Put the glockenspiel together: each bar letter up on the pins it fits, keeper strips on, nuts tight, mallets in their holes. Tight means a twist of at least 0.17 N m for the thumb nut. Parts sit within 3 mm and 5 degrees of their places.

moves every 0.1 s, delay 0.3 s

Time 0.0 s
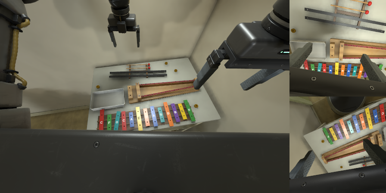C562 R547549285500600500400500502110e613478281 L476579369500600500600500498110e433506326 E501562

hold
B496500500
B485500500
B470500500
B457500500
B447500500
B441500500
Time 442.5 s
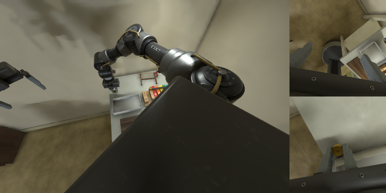C557 R438661365500600500599500511023e491558366 L381581303500600500566500575110e386508242 E451557

R525490493499481500500
R526490494500481500500e519485509
R527490493500481499500
R525490493500481499500
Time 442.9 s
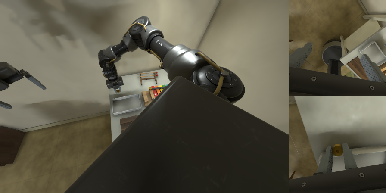C557 R448656363500600500593500536023e499553371 L381581303500600500566500575110e386508242 E451557

R525491493500481500500
R525492493500481500500
R526494493499481500500
R525494493499481500500
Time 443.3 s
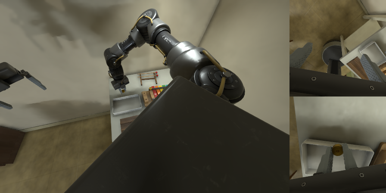C557 R459652360500600500580500560023e506547374 L381582303500600500566500575110e386508242 E451557

R524495494500481500500e522503505
R524496494500482499500
R524498494500482499500
R523498495500481500500
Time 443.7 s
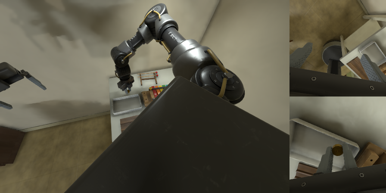C557 R469649357499600500561500579023e515544377 L381582303500600500566500575110e386508242 E451557

R524499494500481500500
R523498493500481500500
R523498493500481500500
R522499494500481499500
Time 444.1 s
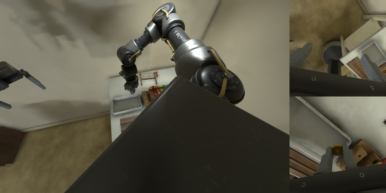C557 R479647355500600500537500593023e524544378 L381581303500600500566500575110e386508242 E451557

R523499495500481499500e523507502
R523499495500482500500
R525499494499481500500
R525499494500481500500
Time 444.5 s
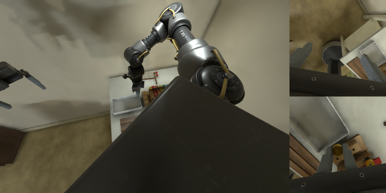C557 R488647352500600500511500599023e531544379 L381581303500600500566500575110e386508242 E451557

R525500494500482500500
R526502494500482500500
R526503494500482500500
R526504493500483500500
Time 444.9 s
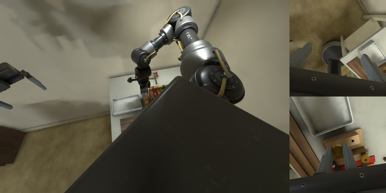C557 R498647350500600500483500599023e541547380 L381582303500600500566500575110e386508242 E451557

R523505494500486499500e525511497
R520505495500488499500e523511496 Le501501500
R517504496500491500500
R513504496500493500500
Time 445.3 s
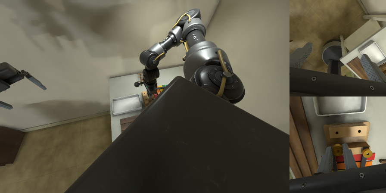C557 R509648347500600500459500591023e552549379 L381582303500600500566500575110e386508242 E451557

R506502498500496500500
R503505499
R500504500
R500503500
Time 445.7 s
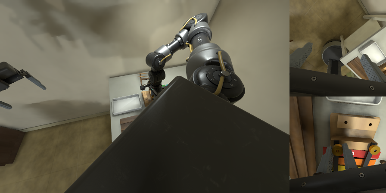C557 R516649346500600500447500585023e560552377 L381582303500600500566500575110e386508242 E451557

R500502500
R500502500
hold
R499501499
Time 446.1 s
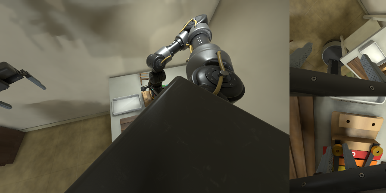C557 R517651346500600500445500584023e560553377 L381582303500600500566500575110e386508242 E451557

hold
hold
R500500500
hold
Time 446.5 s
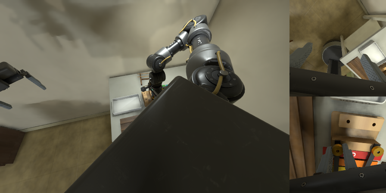C557 R517652346500600500445500584023e560554377 L381581303500600500566500575110e386508242 E451557

hold
R501500500
hold
R501500500
R501501499
hold
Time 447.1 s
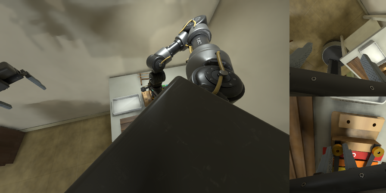C557 R517652345500600500445500584023e560554377 L381582303500600500566500575110e386508242 E451557

R500501500
R500501500
hold
R500501499
